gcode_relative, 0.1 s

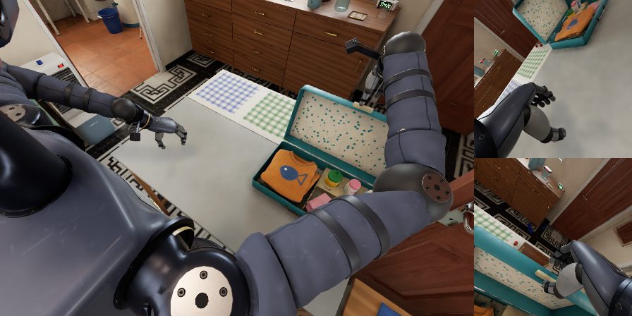R 750 -281 337, 2 0 -100, 100 -3 2, 38, tips 15 20 124, 21 73 126, 4 74 125, -12 74 122, -28 76 109. L 377 256 112, 0 0 -100, -80 59 0, 62, tips 15 -9 125, 21 -85 125, 4 -86 126, -12 -85 122, -27 -88 109. Base. Camera 87 -258 765, 47 33 -82, 57 -82 -1

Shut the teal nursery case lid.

T1 G91 G1 X0.0 Y0.0 Z0.0 A0.0 B0.0 C0.0 S38.2
T2 G91 G1 X0.0 Y0.0 Z0.0 A0.0 B0.0 C0.0 S61.7
